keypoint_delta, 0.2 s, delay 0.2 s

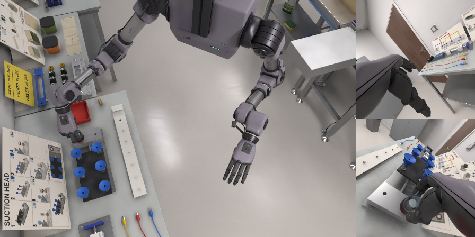R -472 1211 616, -2 100 1, 28 1 -96, 52, tips 15 13 124, 23 80 125, 5 80 126, -11 40 66, -27 37 59. L 222 1086 390, -23 86 -45, 39 50 77, 96, tips 15 12 123, 26 -105 124, 5 -106 125, -16 -106 122, -40 -102 103. Base. Camera 1306, 1 87 50, 100 -1 0

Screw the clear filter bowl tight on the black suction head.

R498499501463500460543499537t500500500i500500500m500500500r500500500l500500500 L500500500 B500500500
